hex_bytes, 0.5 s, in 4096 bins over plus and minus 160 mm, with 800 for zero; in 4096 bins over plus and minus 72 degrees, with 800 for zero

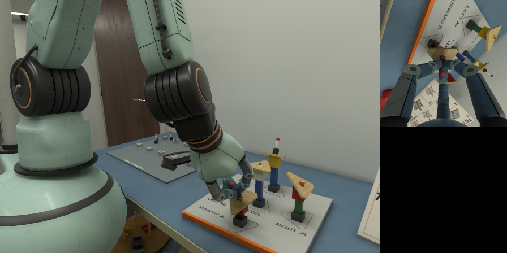R 79 237 455, 38 81 44, 52 -58 62, 2, tips 0 -11 147, 7 4 146, -7 3 147. Base. Camera 348, -1 23 97, 100 4 0

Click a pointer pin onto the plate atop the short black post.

8017EE83E800800800FFD800800800800800800800800800800800800
